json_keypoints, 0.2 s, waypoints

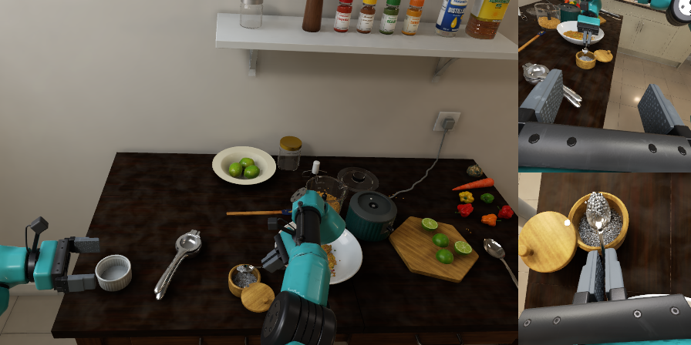R 760 -117 67, -36 64 -68, 87 49 0, 7. L 514 230 219, 45 -89 -10, -89 -46 0, 91. Camera 20 -235 949, 77 17 -61, 27 -96 6
{"right": {"points": [803.2, -192.9, 148.8, 748.2, -123.1, 67.1, 771.3, -110.0, 67.1]}, "left": {"points": [460.1, 336.2, 231.1, 464.9, 204.6, 218.7, 563.9, 255.2, 218.4]}}

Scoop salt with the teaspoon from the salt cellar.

{"right": {"points": [801.9, -191.4, 149.7, 749.9, -120.3, 67.7, 767.3, -110.4, 67.7]}, "left": {"points": [460.1, 336.3, 231.1, 464.9, 204.7, 218.7, 563.9, 255.3, 218.5]}}
